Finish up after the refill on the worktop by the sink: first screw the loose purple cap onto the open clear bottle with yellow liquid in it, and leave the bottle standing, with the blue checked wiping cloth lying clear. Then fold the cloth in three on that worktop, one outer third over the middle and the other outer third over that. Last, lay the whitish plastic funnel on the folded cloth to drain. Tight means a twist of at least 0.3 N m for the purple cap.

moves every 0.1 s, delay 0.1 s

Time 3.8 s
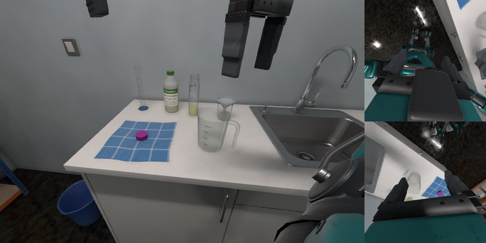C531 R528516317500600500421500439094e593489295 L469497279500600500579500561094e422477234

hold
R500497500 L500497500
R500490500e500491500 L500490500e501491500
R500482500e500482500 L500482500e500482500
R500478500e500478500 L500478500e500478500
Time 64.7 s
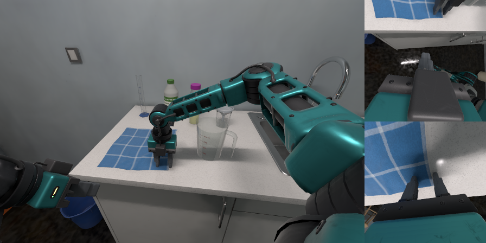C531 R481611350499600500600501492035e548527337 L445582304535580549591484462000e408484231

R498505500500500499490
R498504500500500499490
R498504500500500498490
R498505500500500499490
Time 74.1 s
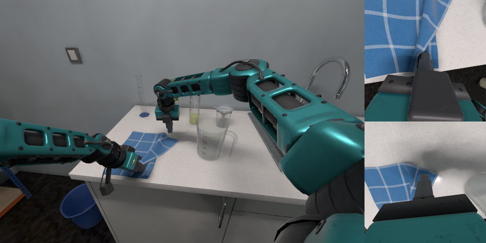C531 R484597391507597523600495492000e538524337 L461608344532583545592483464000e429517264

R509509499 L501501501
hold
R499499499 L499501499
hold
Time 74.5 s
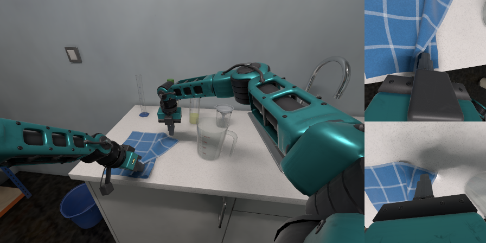C531 R487601389503599515600498491000e541527338 L461608344532583545592483464000e430516264

hold
R500501500
R500501499499502500540
R501503498498508501500
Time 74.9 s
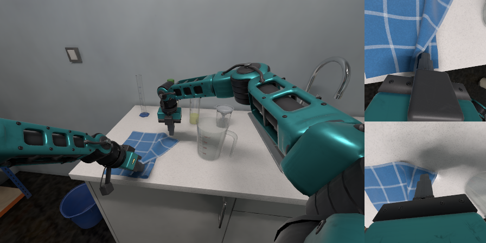C531 R487601389503599515600498491000e541527338 L461608344532583545592483464000e430516264

R501504496497514502500
R502505495496516502500
R502505496496517502500
R502505496496517502500
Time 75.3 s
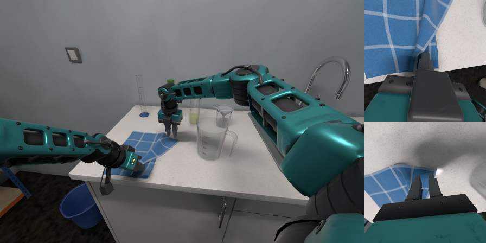C531 R487603388503600509596500471025e540528338 L461608344532583545592483464000e429516264

R501504495496516502500
R501504496496516502500
R501505497496516502500
R501506497497514502500
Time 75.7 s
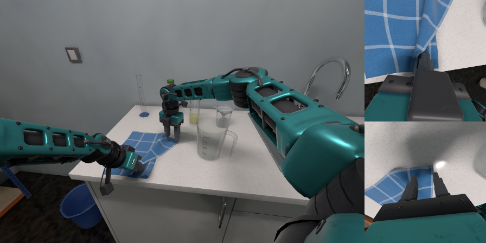C531 R488605386501600503585500448040e540530338 L461608344532583545592483464000e429516264

R500508497498510502500
R500513498499505501500
R500515499
R500509499
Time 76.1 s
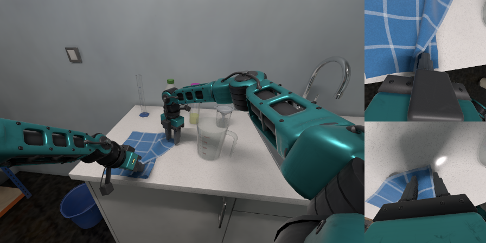C531 R488609385499600500578500437040e541532338 L461608344532583545592483464000e429516264

hold
hold
hold
R500501501
R500502501 L500503500
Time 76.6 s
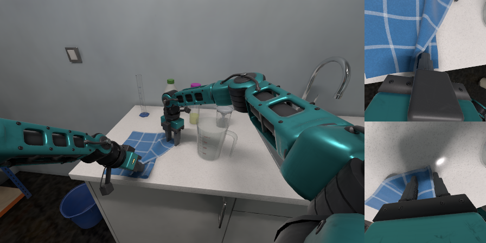C531 R488610384500600500578500437040e540533338 L461608344532583545592483464000e429516264

R500504500500500500490
R499505501500500500490 L500504499
R497506502499500500490
R497506503 L500505500
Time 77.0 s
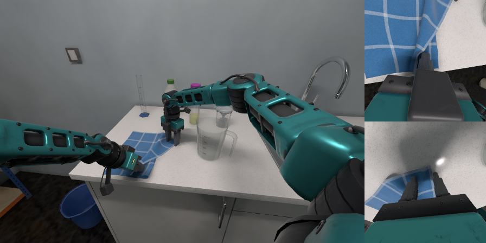C531 R487611385499600500578500437040e540533338 L460608344532583545592484464000e429517264

R497505503
R497505502500500499490
R497506502500500499490
R497506502500500500490
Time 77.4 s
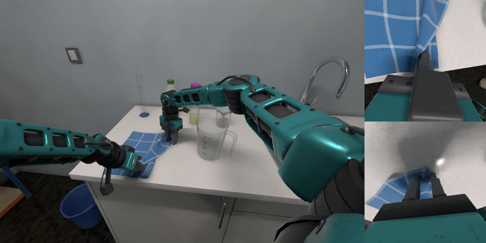C531 R486611386500600500578500437030e537534338 L460608344532583545592484464000e429517264

R497505502499500500490
R498505503499500500490
R497506502500500499491
R499506501500500499495
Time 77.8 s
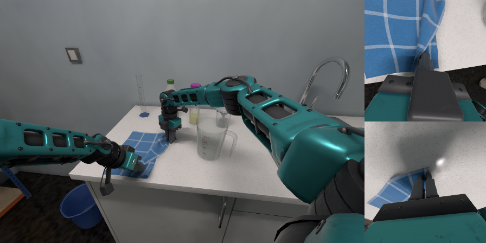C531 R485611387499600500578501437008e535535338 L461608344532583545592484464000e429517264

hold
hold
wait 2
R499493502502496499500
R496481504505493498500
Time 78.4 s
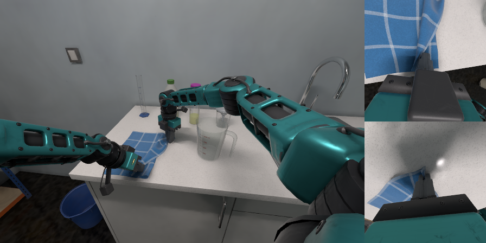C531 R484611387500600501578501438003e535535338 L460608344532583545592484464000e429517264

R493473505507492498500
R492474505508491497500
R491479507509489495500
R489485508510488493500
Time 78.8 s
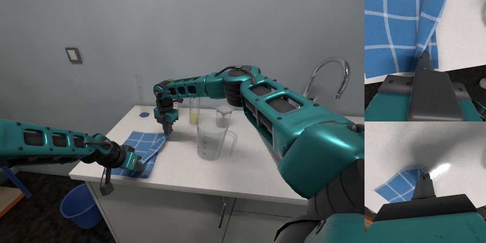C531 R482600389503599512586504449003e536528338 L460608344532583545592483464000e429517264

R488489508511487492500
R487491508511487491500
R486495508509487490500
R485499508508488489500
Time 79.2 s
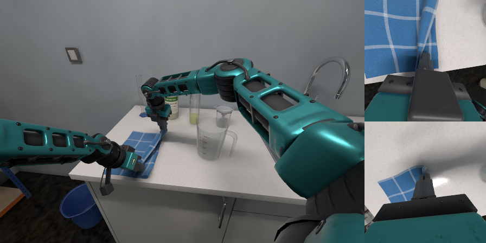C531 R476595393511595529594499467003e530525337 L460608344532583545592483464000e429517264

R485506507508489488500
R485510507508489487500
R485515507507490488500
R486518507505491489500
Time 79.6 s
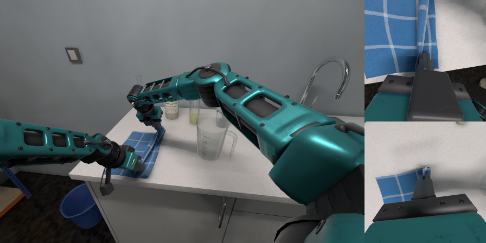C531 R470597396522588543597484483003e518527334 L461608344532583545592483464000e429517264

R488522505504492490500
R490522504503494492517
R494515502502497495500
hold
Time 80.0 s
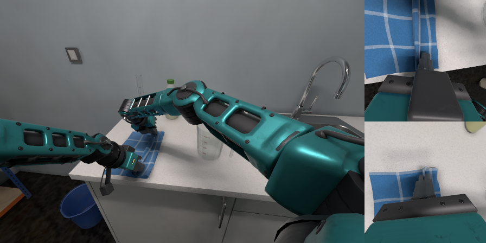C531 R465606398529582550595471492003e506536329 L461608344532583545592483464000e429517264

hold
hold
hold
R499499501 L500502499
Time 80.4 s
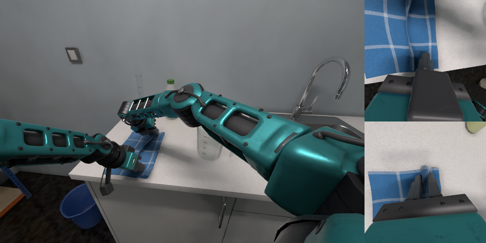C531 R465606398530581550595470492020e504537329 L461608344532583545592483464000e429517264

R494488500 L500490499
R489478498499500501520 L499476497
R486475491497501503500 L493469485
R485480484493501505500 L486472471
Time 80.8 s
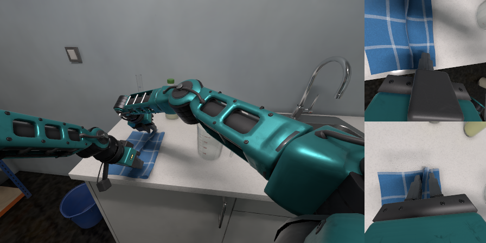C531 R462600397529582549595471492027e503535328 L460601342532583545592483464000e429512262

R483486477490501508500 L481477462499500500500
R484489473487503510500 L479481457
R484491470486503510500 L479483455
R483492470486502510500 L479484456
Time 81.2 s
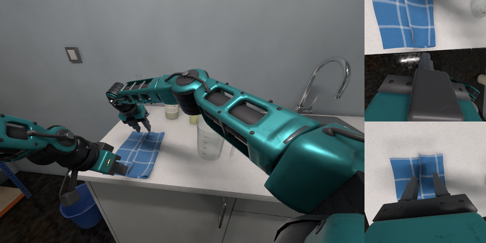C531 R455594386519592534598482492040e505529329 L452592325532584544592483465000e421497252

R483494470487502510500 L479484456
R483496469488503509500 L480485458
R481499465490502506500 L484488466
R479502461492501503500 L488492475e485493475
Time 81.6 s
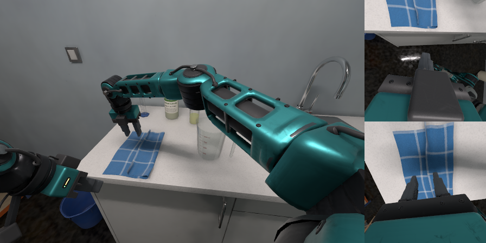C531 R447591373507598516599495491040e508527330 L443585307532584544592483465000e411486236

R477505457493501503500 L493496487
R477507456494501503500
R478508457494500502500 L500500500
R479508459494500502500
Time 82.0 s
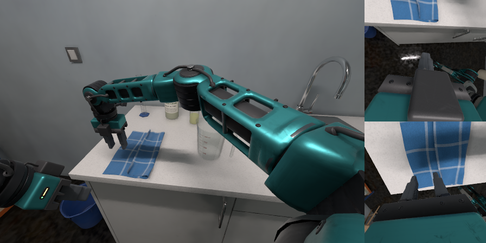C531 R437593354502600507600498491040e505527329 L441583302532584544592483465000e407484229

R482507466495501502500
R487505475496501502500
R493503487
R498501496
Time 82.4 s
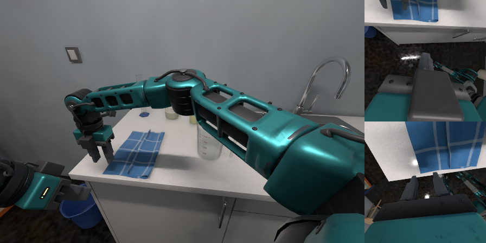C531 R430596341500600500599500490040e501529327 L441583302532584544592483465000e407484229

hold
hold
hold
hold
R499511506
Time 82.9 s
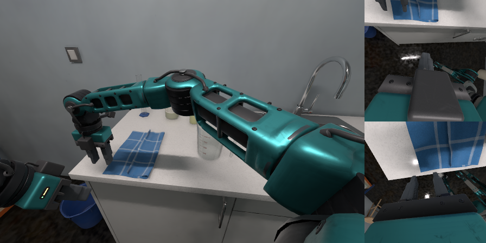C531 R430596340500600500599500490040e501529326 L441583302532584544592483465000e407484229

R498522510
R498526509
R498523507
R499519504
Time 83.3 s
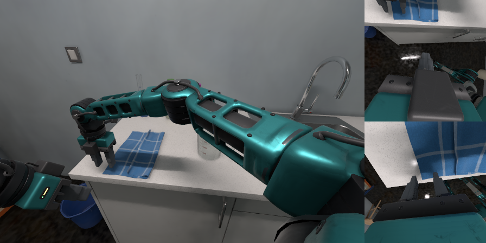C531 R429605344500600499599500490040e499534325 L441583302532584544592483465000e407484229

R500516501
R500510500
hold
hold
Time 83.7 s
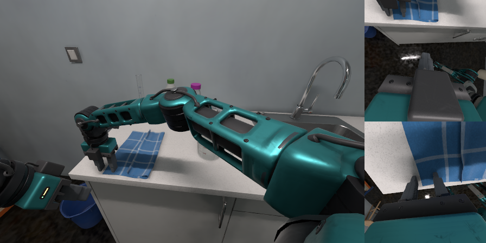C531 R429610344500600500599500490040e498538324 L441583302532584544592483465000e407484229

hold
R500501501
R500503501
R501503500500500500492
R503502499
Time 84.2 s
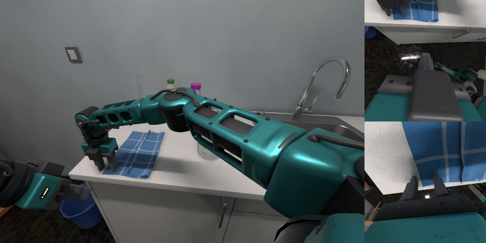C531 R429610345500600500599500490040e497538324 L441583302532584544592483465000e407484229

R504502499500500500486
R504502500
R503503500500500500490
R504504500500500500490
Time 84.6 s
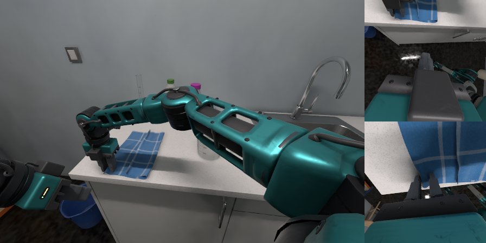C531 R430611344500600500599500490023e499537325 L441583302532584544592483465000e407484229

R504504500500500500493
R505504500
R505505499
R505505499
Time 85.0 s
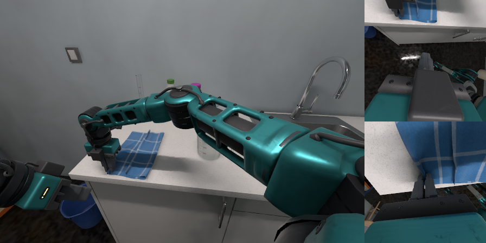C531 R431611344500600500599500490008e501537326 L441583302532584544592483465000e407484230

R504505500
hold
hold
R502504500
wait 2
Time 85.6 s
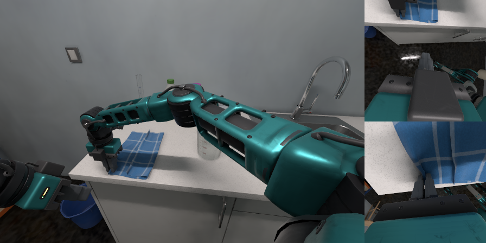C531 R433611344499600500599500490008e502537327 L441583302532584544592483465000e407484230

hold
R501502500
R501500500
R500498500
R499495500
R500488499
R502482499
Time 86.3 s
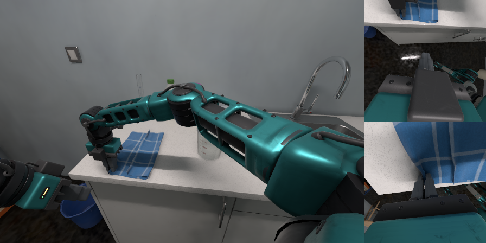C531 R433610344500600500599500490008e502536327 L441583302532584544592483465000e407484229

R506475500500500502500
R510470499500500504500
R517471499500500508500
R524476498501500512500
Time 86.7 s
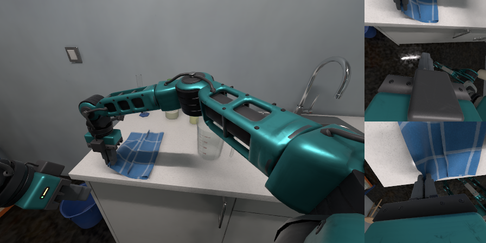C531 R435599344497600500599503490008e508530330 L441583302532584544592483465000e407484229

R529486497501500515500
R530496496501500516500
R529508496501500516500
R526517497501500516500
